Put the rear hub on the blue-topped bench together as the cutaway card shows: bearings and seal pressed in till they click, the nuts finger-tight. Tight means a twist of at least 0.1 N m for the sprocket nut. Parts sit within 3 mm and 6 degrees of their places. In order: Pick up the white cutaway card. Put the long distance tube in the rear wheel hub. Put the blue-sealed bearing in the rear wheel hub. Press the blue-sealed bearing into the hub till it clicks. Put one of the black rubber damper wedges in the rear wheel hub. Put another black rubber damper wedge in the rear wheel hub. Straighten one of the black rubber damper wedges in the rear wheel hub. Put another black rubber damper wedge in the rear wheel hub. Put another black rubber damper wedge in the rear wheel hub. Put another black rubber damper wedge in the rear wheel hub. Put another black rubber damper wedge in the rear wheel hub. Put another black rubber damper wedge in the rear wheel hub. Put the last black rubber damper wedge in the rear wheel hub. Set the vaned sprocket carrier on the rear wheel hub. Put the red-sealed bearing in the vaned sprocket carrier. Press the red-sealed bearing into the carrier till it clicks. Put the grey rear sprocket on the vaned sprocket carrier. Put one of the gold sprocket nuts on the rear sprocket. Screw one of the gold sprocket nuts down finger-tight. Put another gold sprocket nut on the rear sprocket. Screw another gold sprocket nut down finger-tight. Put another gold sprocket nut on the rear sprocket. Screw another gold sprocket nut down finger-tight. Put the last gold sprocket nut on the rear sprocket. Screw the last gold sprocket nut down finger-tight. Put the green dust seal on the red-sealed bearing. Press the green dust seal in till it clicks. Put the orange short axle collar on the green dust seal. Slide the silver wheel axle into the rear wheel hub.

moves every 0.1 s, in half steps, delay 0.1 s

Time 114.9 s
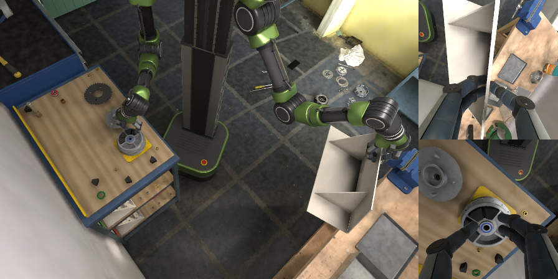C563 R429798411502600499598498482033t500474645i512524647m488525647e450749495 L665707344521597491589477461000t500506645i512493646m488492646e599720400

R486494502475568501500
R486494502465566500500
R487496504462566498500
R487498504461566494500
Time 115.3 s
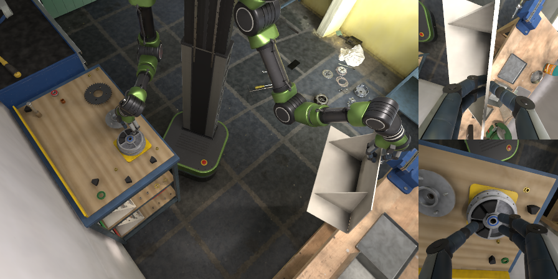C563 R427797410499599486582493443033t500474645i512524647m488525647e450749494 L665707344521597491589477461000t500506645i512493646m488492646e599720400

R486500502464566491500
R486500502465566487500
R487500499468568484500
R490500501472568481500
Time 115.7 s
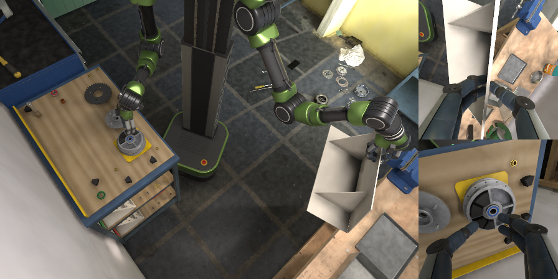C563 R425797410493594466552474419033t500474645i512524647m488525647e452749499 L665707344521597491589477461000t500506645i512493646m488492646e599720400

R490500501475570478500
R490500501476570475500
R490500501480570472500
R490500501482570472500
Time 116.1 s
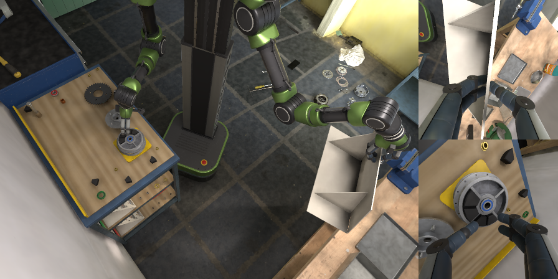C563 R423797409486588454504454411033t500474645i512524647m488525647e454748502 L665707344521597491589477461000t500506645i512493646m488492646e599720400

R490502501486570471500
R490502501489570470500
R491502498493570469500
R491502498495570468500
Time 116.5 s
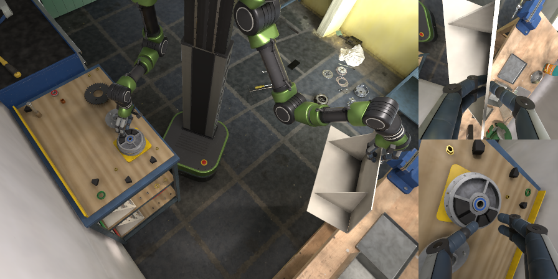C563 R421797408482587453464450421033t500474645i512524647m488525647e455748501 L665707344521597491589477461000t500506645i512493646m488492646e599720400

R489502499500570469500
R489502499503568468500
R489504497507568467500
R489506497511568466500
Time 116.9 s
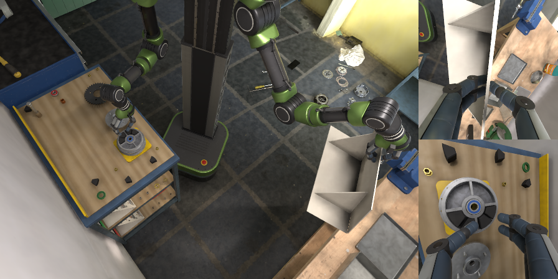C563 R420798408480591462422462450033t500474645i512524647m488525647e454749497 L665707344521597491589477461000t500506645i512493646m488492646e599720400

R489506497515566465500
R489508497519566465500
R489510497526564468500
R491514498533562470500
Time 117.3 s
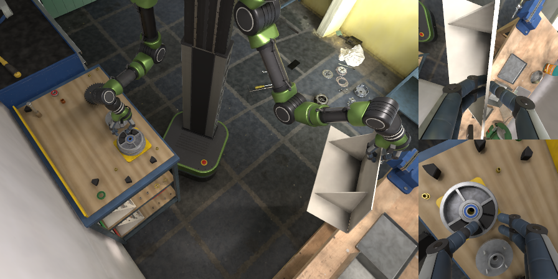C563 R418799407487596476404482479033t500474645i512524647m488525647e452749491 L665707344521597491589477461000t500506645i512493646m488492646e599720400

R493516498534560472500
R496514499526560480500
R496512501513558488500
R499512504505546496500
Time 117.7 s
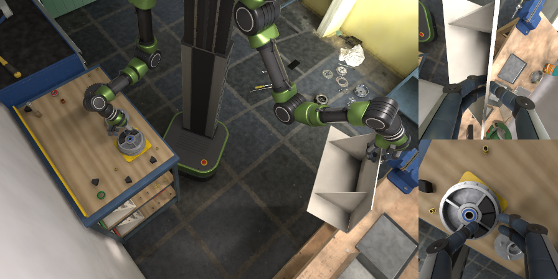C563 R418802407499600498401499515033t500474645i512524647m488525647e447749484 L665707344521597491589477461000t500506645i512493646m488492646e599720400

R499510504500532500500
R499506504498518501500
hold
hold
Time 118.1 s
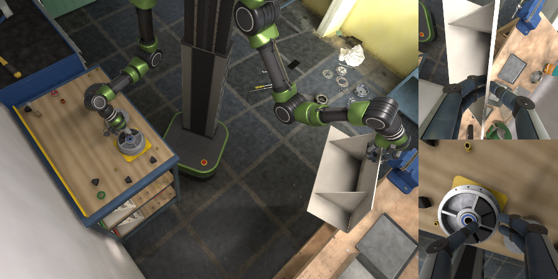C563 R418804407500600500408500538033t500474645i512524647m488525647e448750486 L665707344521597491589477461000t500506645i512493646m488492646e599720400

hold
hold
R499500502
hold
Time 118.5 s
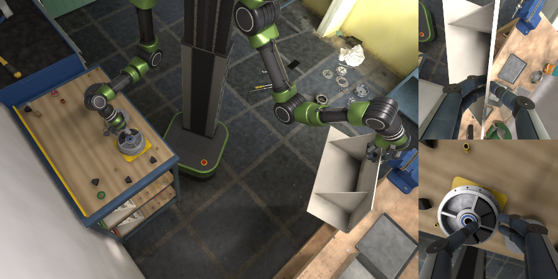C563 R417804407500600500408500539033t500474645i512524647m488525647e448750486 L665707344521597491589477461000t500506645i512493646m488492646e599720400

hold
hold
hold
R499504502t500501500i500499500m500499500
R499508502500502500500t500505499i500495499m500496499
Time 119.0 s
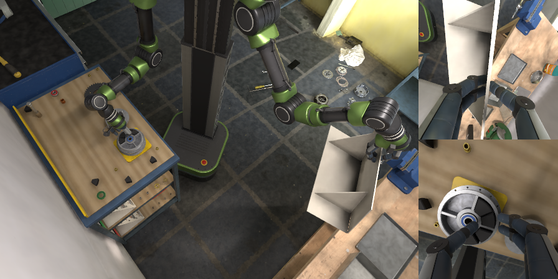C563 R418804407500600500408500539033t500474645i512524647m488525647e448750486 L665707344521597491589477461000t500506645i512493646m488492646e599720400

R499510502t500501500i500498500m500499500
R499510502t500506499i500495499m500495499
Rt500501500i500499500m500499500
R499504502t500505499i500496499m500496499
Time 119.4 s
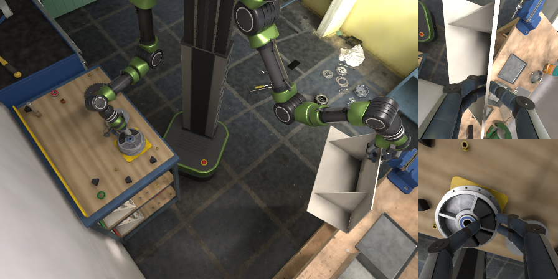C563 R418806407500600500408500539025t500479645i512520646m488521646e448750486 L665707344521597491589477461000t500506645i512493646m488492646e599720400

Rt500498501i500502501m500501501
hold
hold
R499500502i500501500m500501500
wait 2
Rt500504500i500495500m500495500
hold
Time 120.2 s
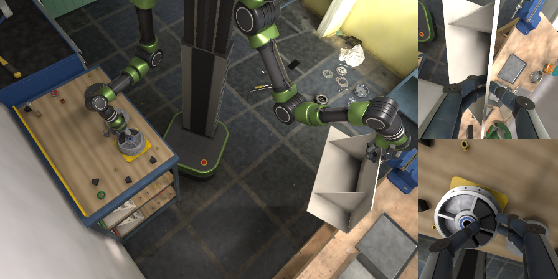C563 R418806407500600500408500539027t500478645i512522647m488522647e448750486 L665707344521597491589477461000t500506645i512493646m488492646e599720400

Rt500505500i500495500m500495500
Rt500502500i500498500m500495500
Rt500502499i500497499m500498499
R499502502t500505498i500495498m500496498
hold
Rt500506499m500496499
